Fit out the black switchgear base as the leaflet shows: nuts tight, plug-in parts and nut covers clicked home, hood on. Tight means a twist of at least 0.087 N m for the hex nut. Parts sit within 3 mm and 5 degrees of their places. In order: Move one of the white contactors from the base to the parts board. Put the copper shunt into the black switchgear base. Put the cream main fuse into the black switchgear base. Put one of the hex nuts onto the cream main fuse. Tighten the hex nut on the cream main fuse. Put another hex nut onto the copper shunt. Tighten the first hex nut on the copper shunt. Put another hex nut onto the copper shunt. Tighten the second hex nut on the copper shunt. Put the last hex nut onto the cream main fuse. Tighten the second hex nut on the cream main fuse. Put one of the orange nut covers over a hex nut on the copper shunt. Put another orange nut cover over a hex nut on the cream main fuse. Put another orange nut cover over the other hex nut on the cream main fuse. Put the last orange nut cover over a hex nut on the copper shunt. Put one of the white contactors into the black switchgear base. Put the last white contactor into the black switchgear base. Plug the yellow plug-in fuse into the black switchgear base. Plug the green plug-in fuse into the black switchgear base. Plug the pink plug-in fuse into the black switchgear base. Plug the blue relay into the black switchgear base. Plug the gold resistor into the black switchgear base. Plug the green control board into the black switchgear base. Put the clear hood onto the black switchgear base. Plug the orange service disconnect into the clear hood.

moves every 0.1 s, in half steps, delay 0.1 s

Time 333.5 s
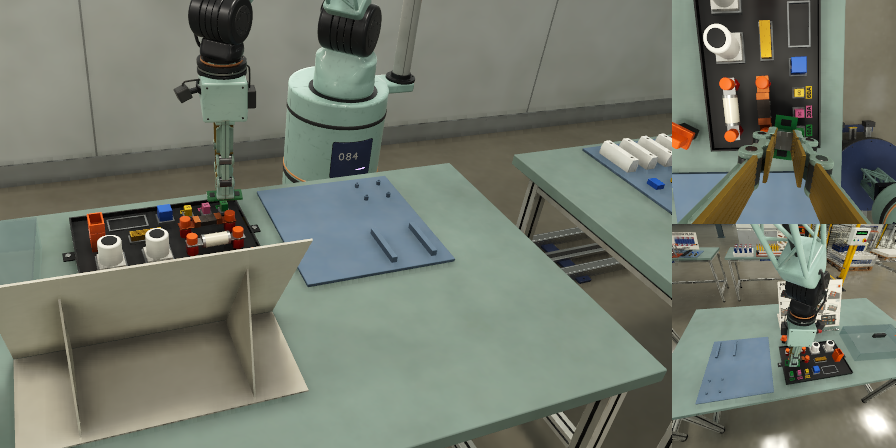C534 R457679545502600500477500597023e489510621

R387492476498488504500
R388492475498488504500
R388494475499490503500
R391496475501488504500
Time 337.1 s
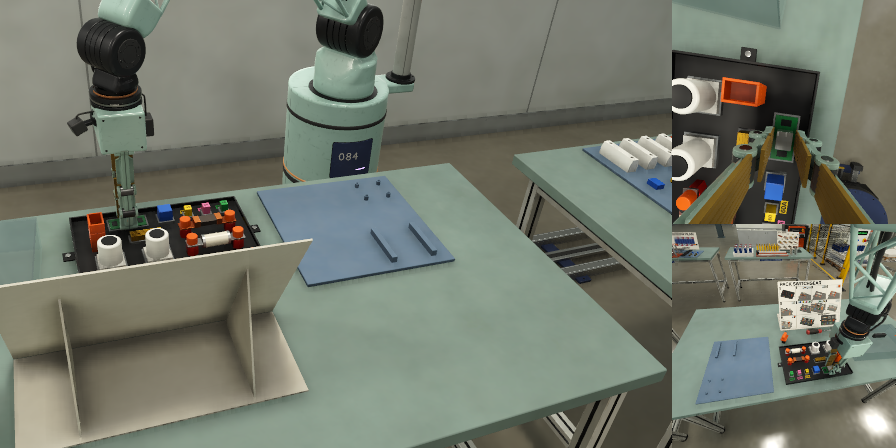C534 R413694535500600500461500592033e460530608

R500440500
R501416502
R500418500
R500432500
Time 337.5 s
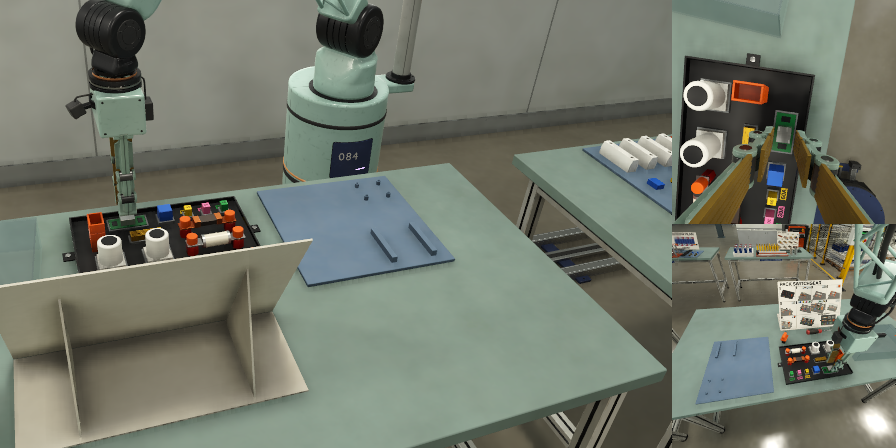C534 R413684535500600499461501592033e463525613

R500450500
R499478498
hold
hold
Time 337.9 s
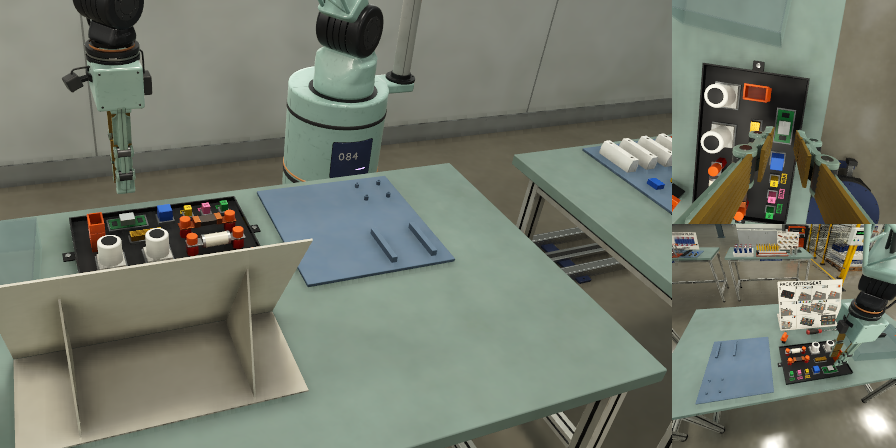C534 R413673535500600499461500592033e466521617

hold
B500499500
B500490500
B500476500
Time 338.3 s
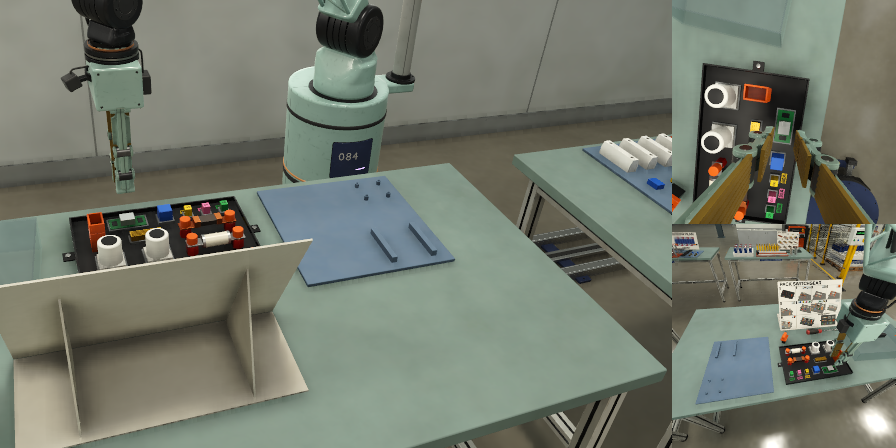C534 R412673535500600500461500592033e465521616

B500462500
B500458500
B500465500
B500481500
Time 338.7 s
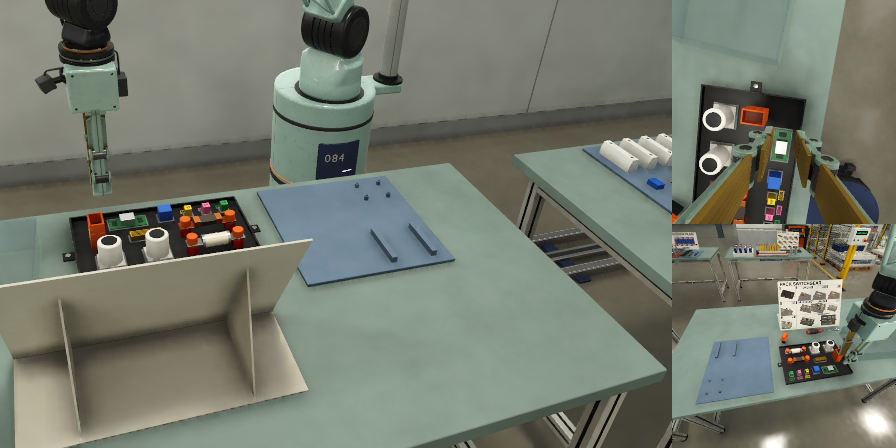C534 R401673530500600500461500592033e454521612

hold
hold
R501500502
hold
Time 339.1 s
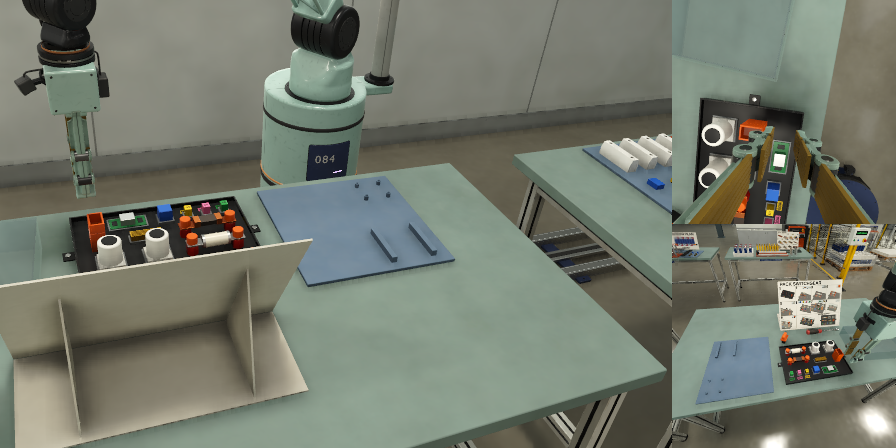C534 R396673528500600500461500592033e449521610

hold
hold
R479496476499502503509
R456490450498502504500
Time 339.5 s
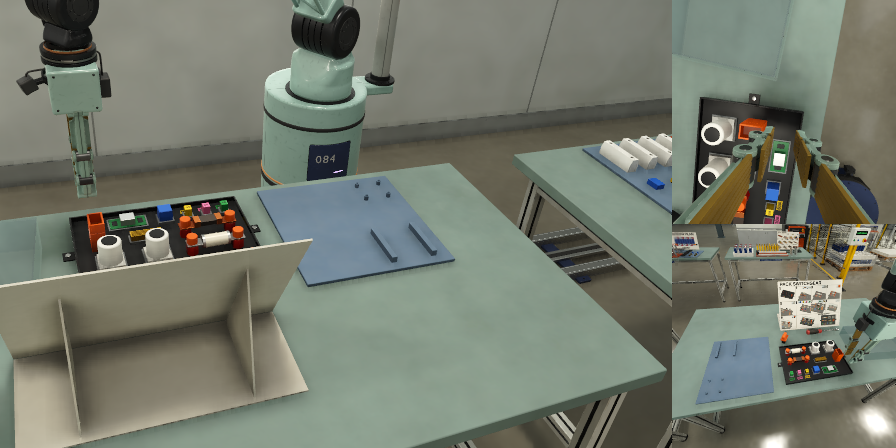C534 R396673528500600500461500592033e449521610

R436488427499502506500
R427486421497504507500
R424486417496504508500
R423486415495504511500
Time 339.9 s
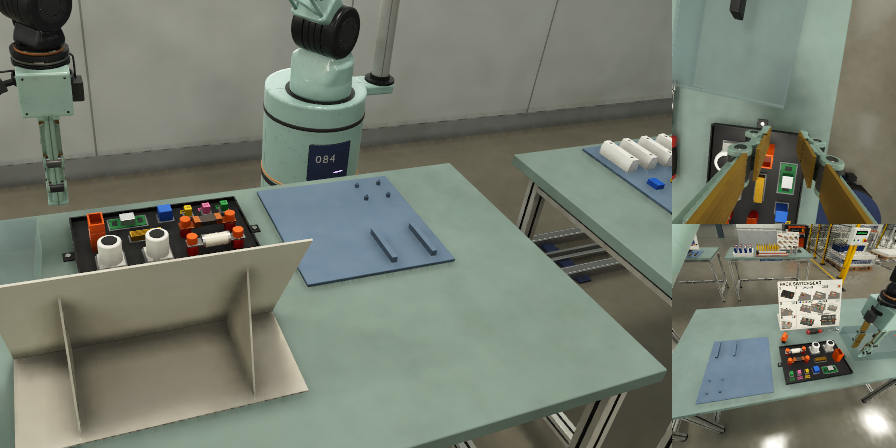C534 R385670516497600499463500593042e444529603

R424486414493504512500
R424486414493504512500
R423486415493504512500
R423486412493504512500
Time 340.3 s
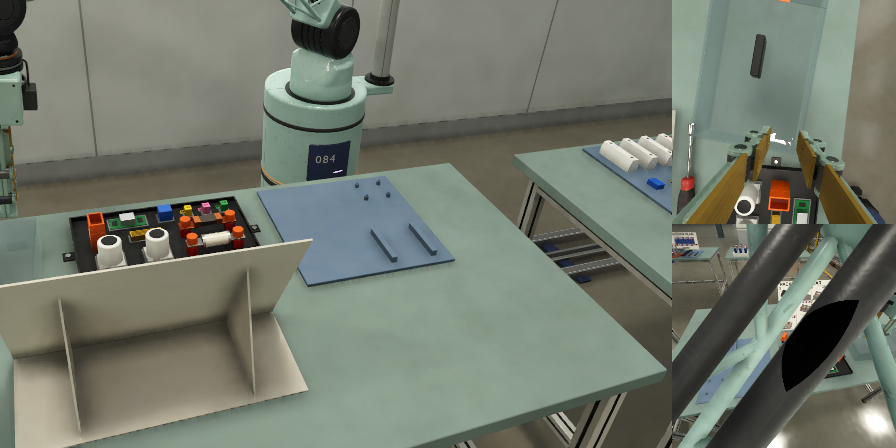C534 R370667499492600498466499594042e437542593

R425486415493504512500
R430486422495504511500
R446492438494502509500
R462496455
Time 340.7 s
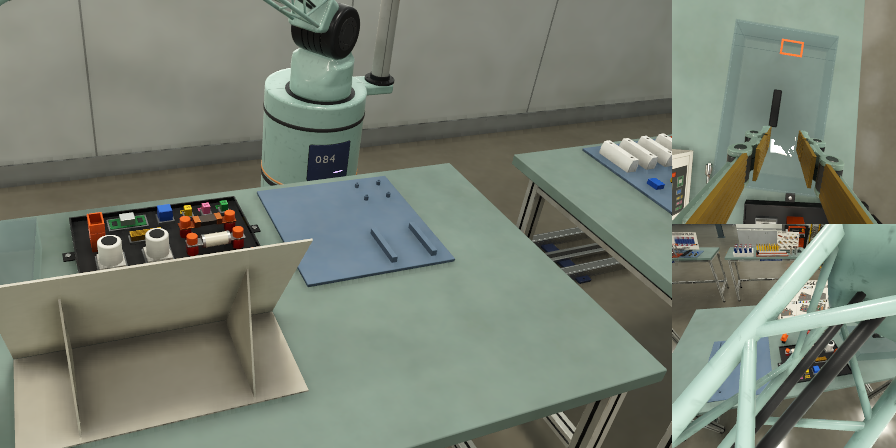C534 R355663482487599497469499595042e430560582

R480496477495500506500
hold
hold
hold
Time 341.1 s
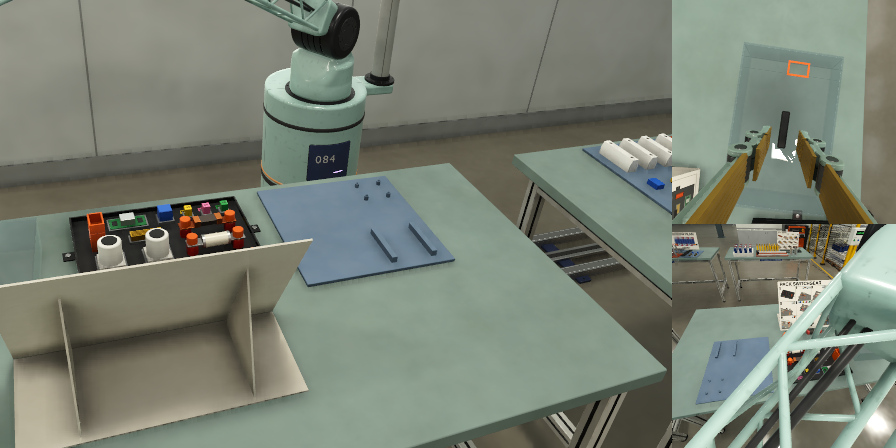C534 R350663476485599495469500595042e427568578

R497524499
R493546497
R491560497
R491554497
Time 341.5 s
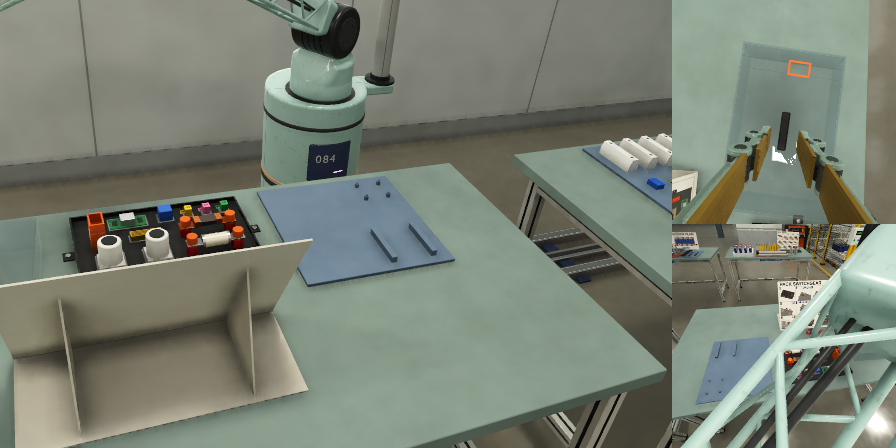C534 R349667476484599494469500595042e427568578

R492546498499500503500
R493540497
R499520498
hold
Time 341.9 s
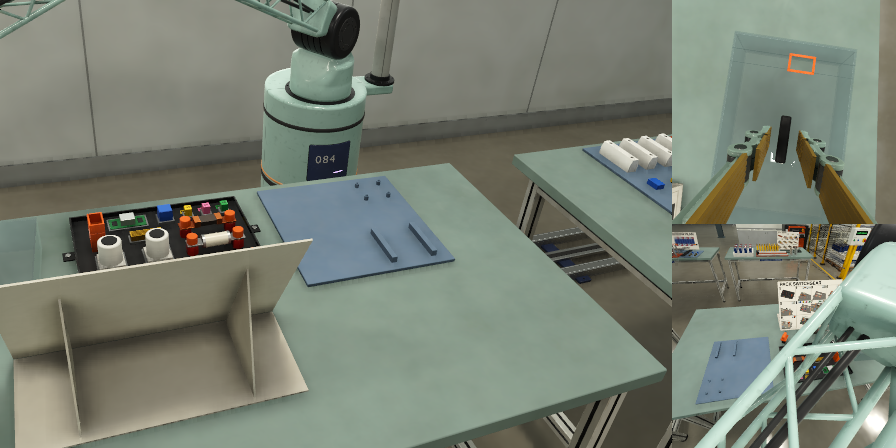C534 R347678476483598495469500595042e426573577

R500500500
R500498500500500500460
R500500500500500500460
R500500500500500500460
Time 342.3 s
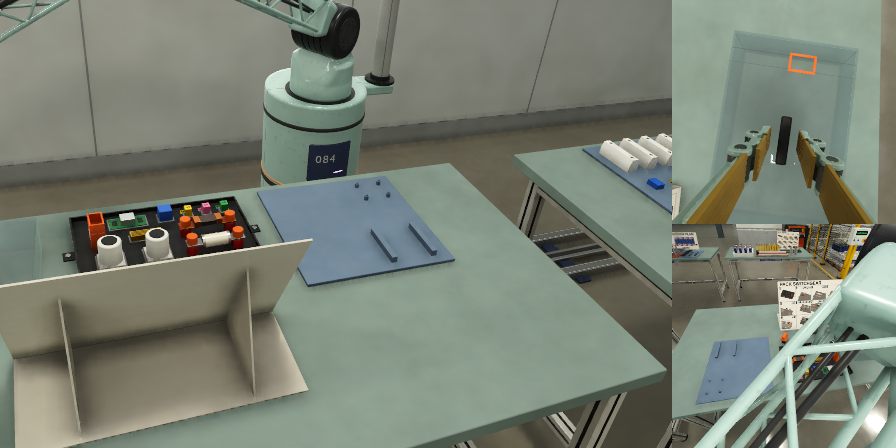C534 R347678476483598495469500595042e426572577

R500500500500500500468
hold
hold
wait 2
R500466500
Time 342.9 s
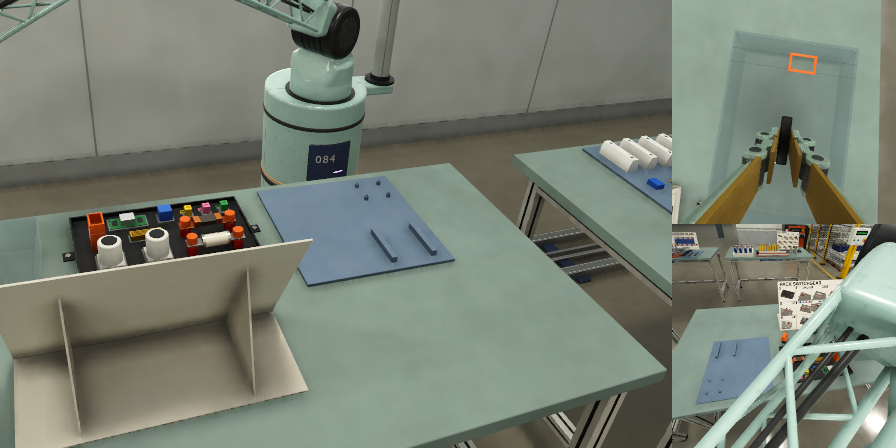C534 R347678476483598495469500595016e426572577

R500432500
R505394504
R515388507
R539412522
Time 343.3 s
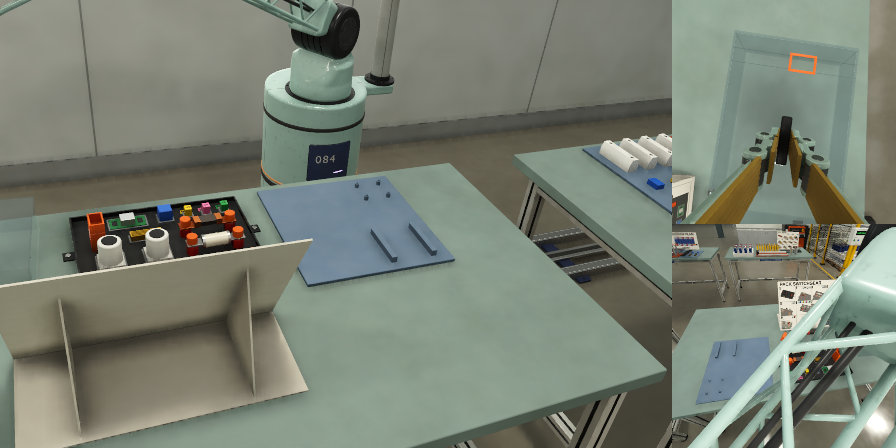C534 R348664476483598495469500595016e427569578

R565444535500498500500
R586474548
R597484557502498499500
R601492559503498498500
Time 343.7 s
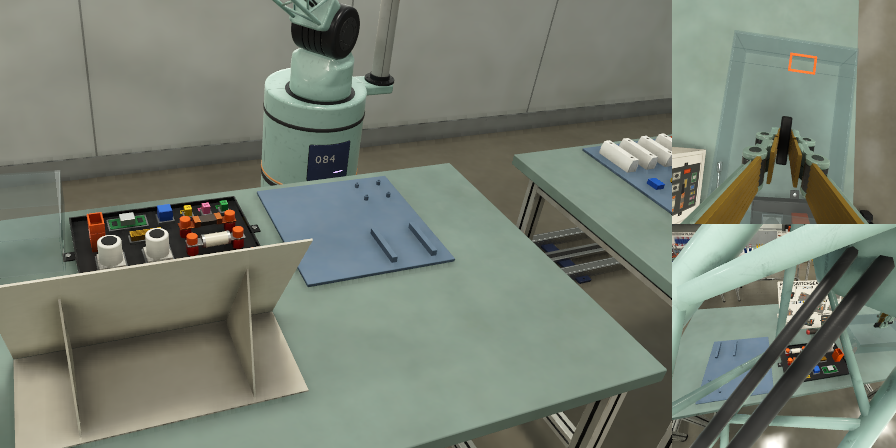C534 R362655483482598493468501595016e436550586

R603496558504496495500
R603496558
R601496559505498494500
R600496558
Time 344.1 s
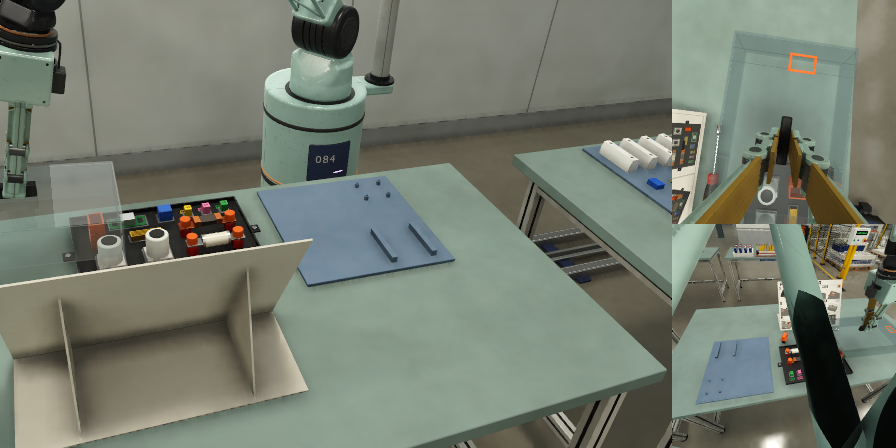C534 R383655496482598491466502594016e450530597

R600496558507498495500
R602496557
R602496557505496497500
R602496557
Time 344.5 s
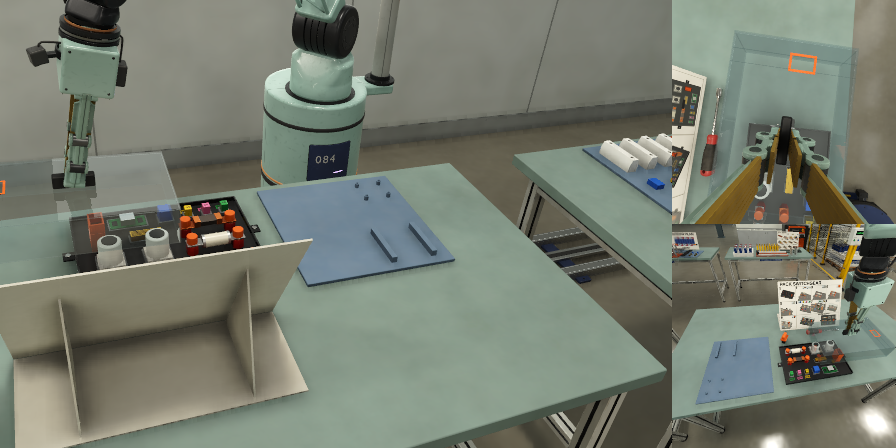C534 R403655507482598492465501594016e462518607

R603496558504498495500
R600498558504498495500
R596498556
R579502545505498497500
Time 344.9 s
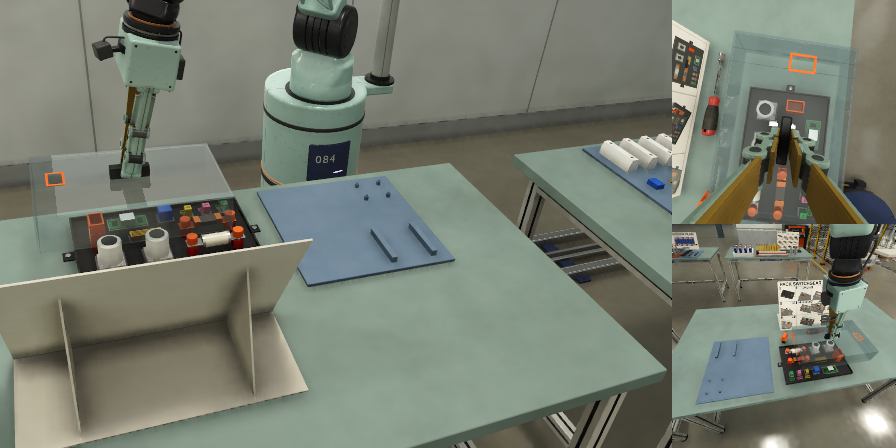C534 R422655518482598492463501593016e474508617

R557508531
R529522514
R511540505
R499550498
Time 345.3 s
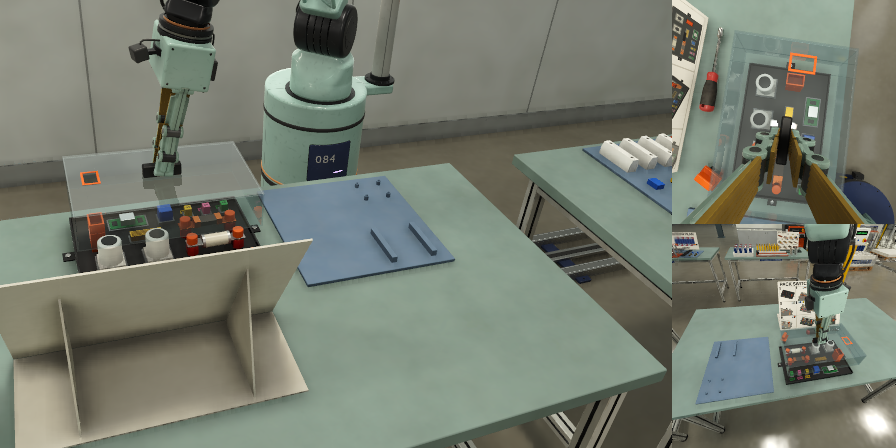C534 R435658525483598493462500592016e480504621

R499552498
R500544500
R500540500
R500522500
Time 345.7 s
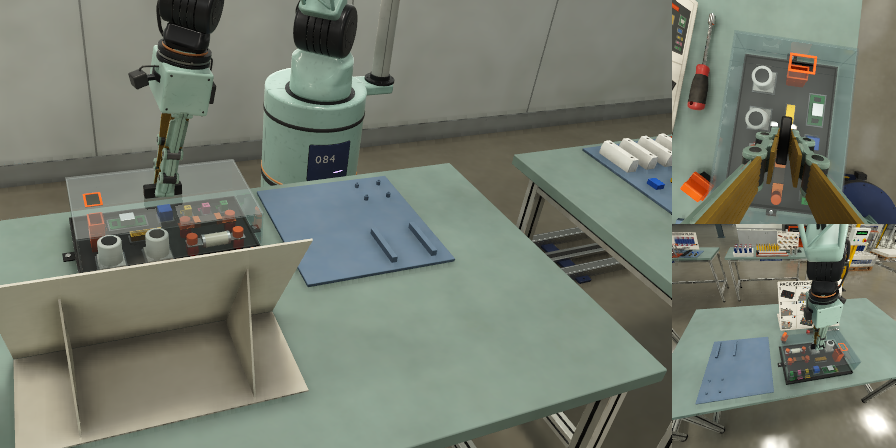C534 R434669525484598493462500592016e478508615

R502506499
hold
hold
R500508500
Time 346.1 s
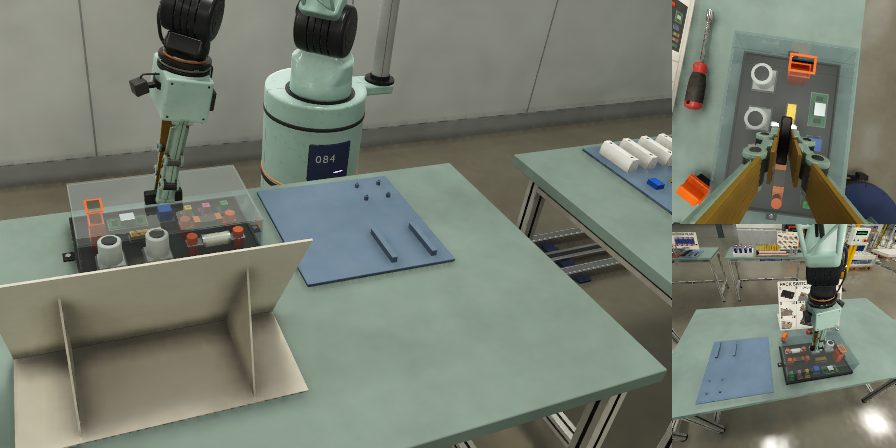C534 R435672525484598494462500592016e477509613

R500518500499500498500
R500524500
R501520502
hold
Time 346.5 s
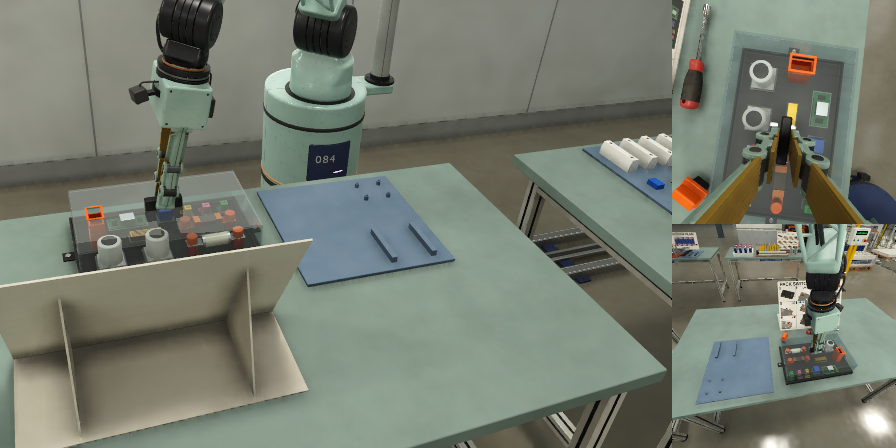C534 R435676525485599493462500592016e476511611

R503502501
R500502500
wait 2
R500504500500500500515
R500502500500500500509
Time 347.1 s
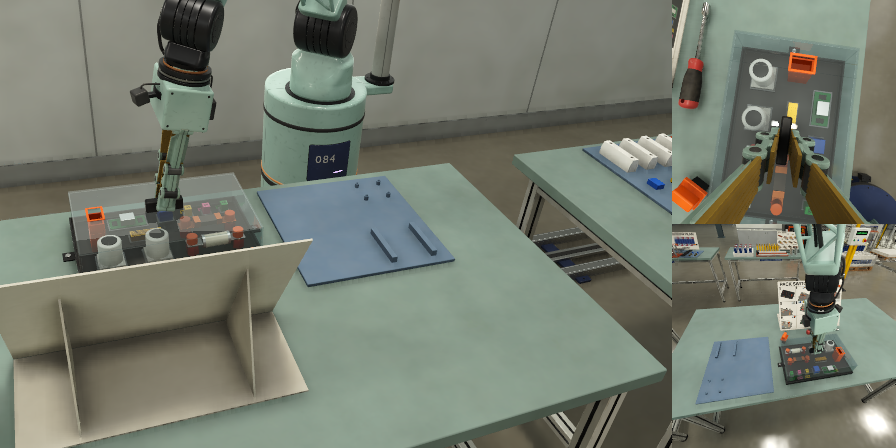C534 R435676525484598493462500592016e476511611

R500500500
hold
hold
hold
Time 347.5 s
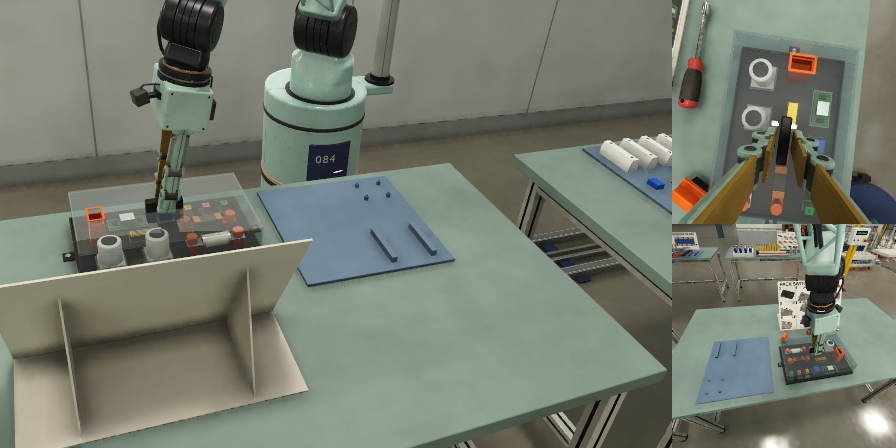C534 R435676525484598493462500592025e476511611

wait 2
R506472501500500500507
R513444501500498500500
R530430494501488497500
R545446484502476496500
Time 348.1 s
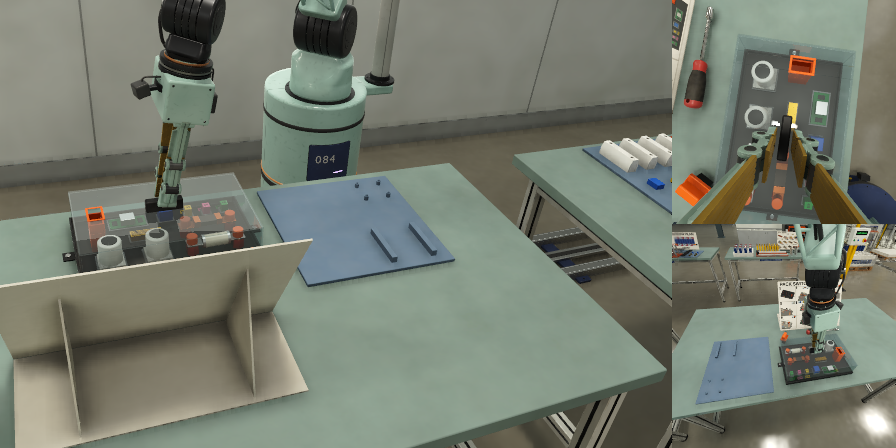C534 R436671525484598493461501592026e478509614

R558474472504462495500
R567498464505452494500
R572516456507446493500
R574520456509444492500
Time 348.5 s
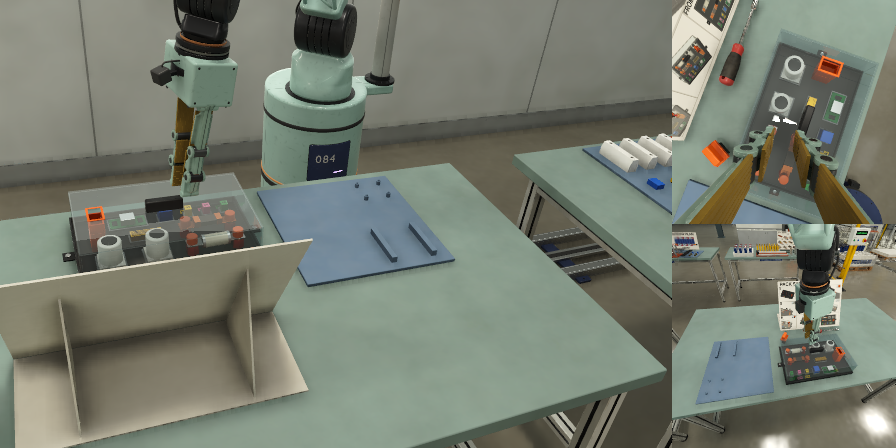C534 R447664520489599491440500580032e483507616

R575520454506444491500
R576522455506444491500
R576522455507446493500
R573524455508446494500
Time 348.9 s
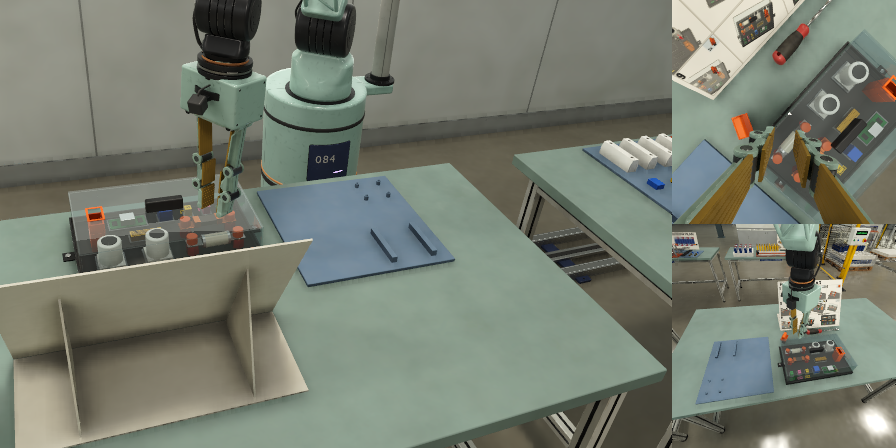C534 R462667511495600494414499551032e486511607

R569530460508448494500
R558532465505454494500
R537538477502470496500
R518538490
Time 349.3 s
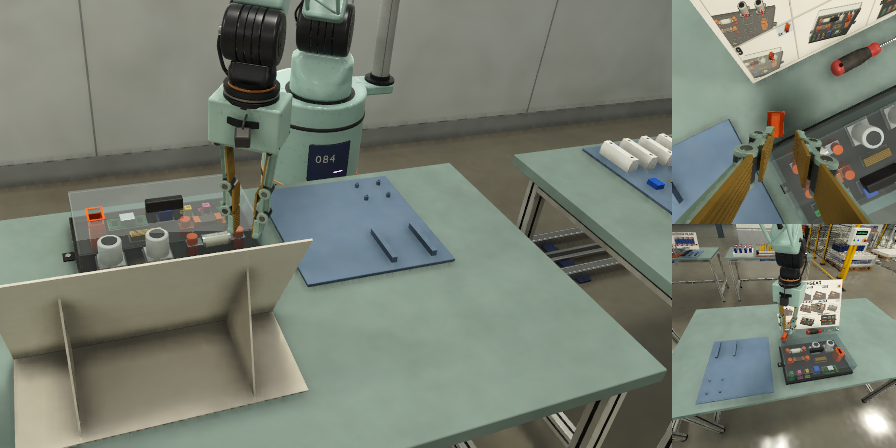C534 R476673503499600500401499517032e491518597

R506526498
hold
hold
hold
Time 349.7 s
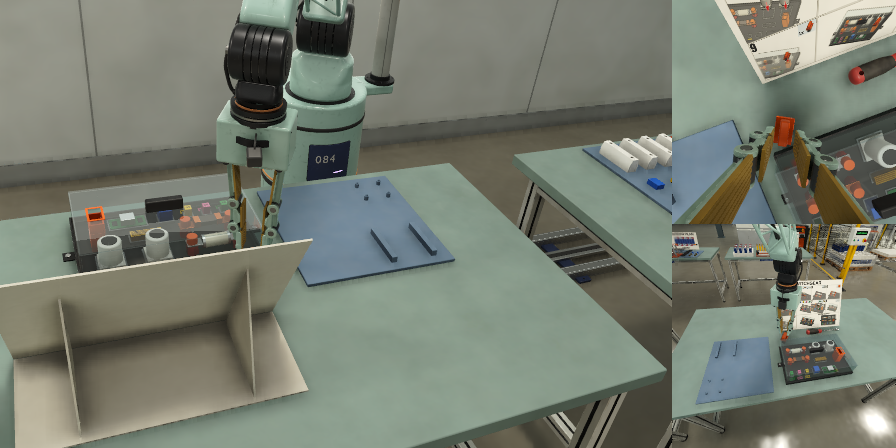C534 R479678501500600500401500512032e492521593

R499520498
R499538498
R501546497
R502536499
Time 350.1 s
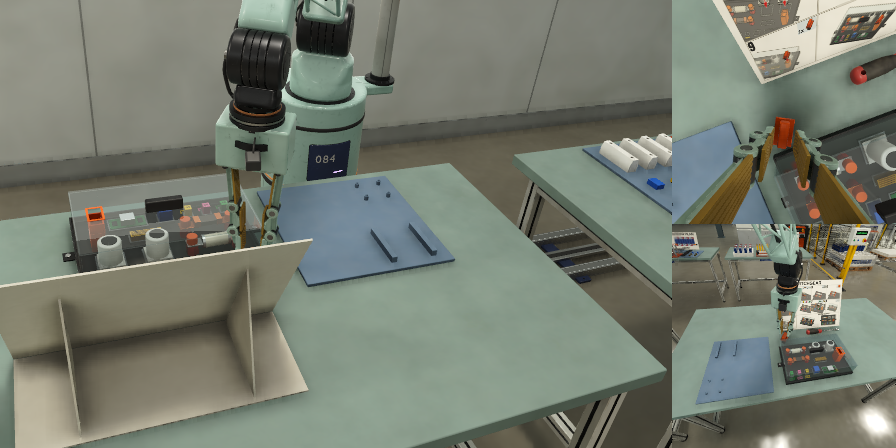C534 R478682501500600500401500512032e491523592

R500520500
hold
hold
R500500500500500500468
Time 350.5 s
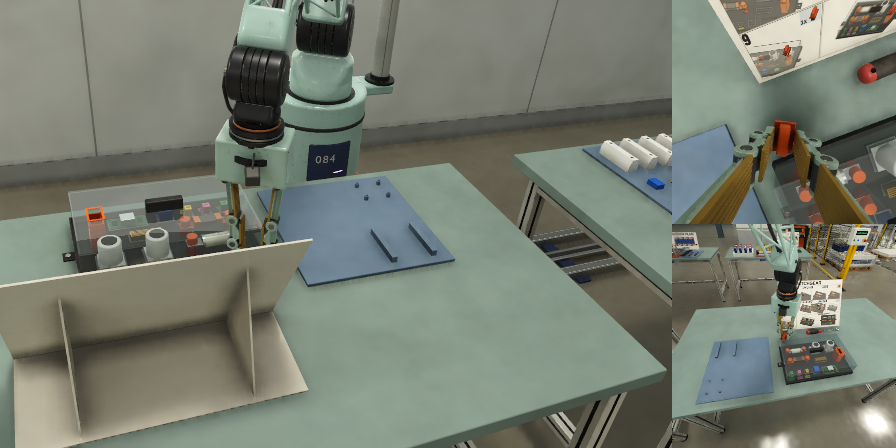C534 R478687501500600500401500512032e491525589

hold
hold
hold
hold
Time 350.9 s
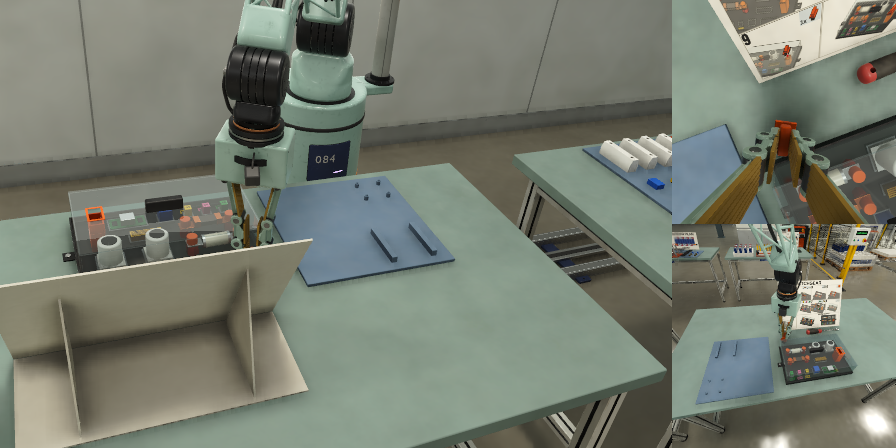C534 R478687501500600500401500512015e491525589

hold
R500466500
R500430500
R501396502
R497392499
